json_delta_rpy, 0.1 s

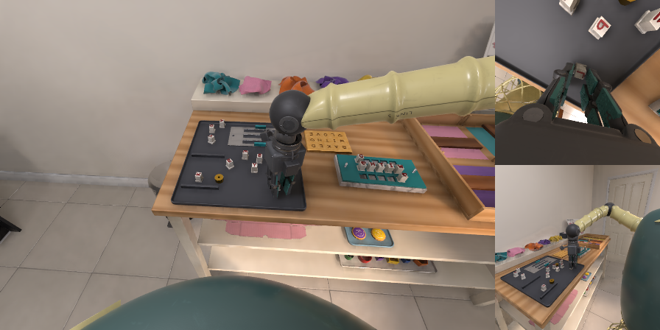R 500 87 879, 0 0 -100, 61 -79 0, 24. Camera 124 29 1354, 63 26 -73, 37 -93 0

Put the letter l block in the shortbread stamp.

{"arm": {"grip": 0.09}}
